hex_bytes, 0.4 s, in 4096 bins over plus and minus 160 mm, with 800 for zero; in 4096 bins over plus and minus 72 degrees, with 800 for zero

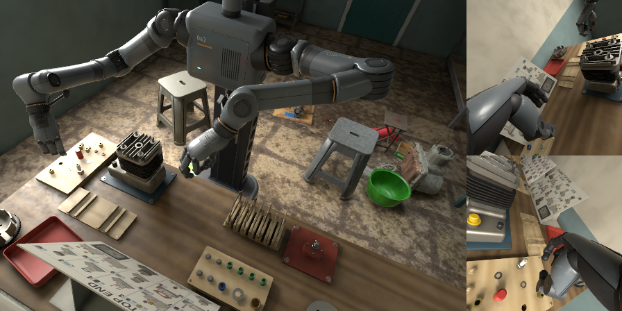R -524 724 662, 1 100 0, 42 0 -91, 9, tips 17 29 108, 25 64 109, 6 44 74, -13 40 66. L -40 589 509, 0 100 0, 87 0 50, 47, tips 17 -15 124, 26 -78 125, 6 -78 125, -13 -40 66. Base. Camera 832, 7 72 69, 100 -9 0

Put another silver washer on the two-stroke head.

763795B16800800800E7B8008008008008008008008008008008008008027FD800800800800818800800800800800800800800800800800800800800800
